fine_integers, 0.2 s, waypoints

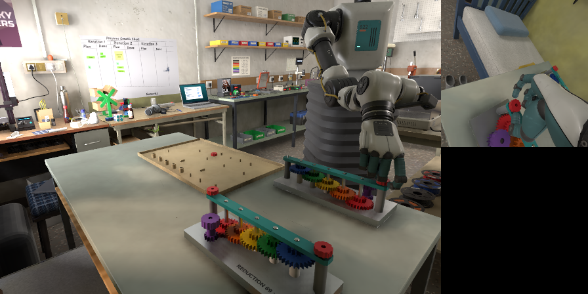R 652 -205 904, 0 -2 -100, 97 -25 0, 14, tips 10 27 106, 24 68 108, 6 45 71, -10 40 64, -21 41 57. Base. Camera 1183 -528 1160, -95 -4 -30, -4 100 -3
65215,-20528,90384,24709,19230,-186,1412,1012,2741,10601,2448,6821,10836,646,4486,7063,-967,4041,6363,-2148,4078,5707,0,0,0

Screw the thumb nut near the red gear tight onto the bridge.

65192,-20576,90383,24694,19205,-180,0,912,3813,10512,2626,5618,10632,647,4487,6986,-967,4043,6312,-2137,4078,5715,-5,-1,-2
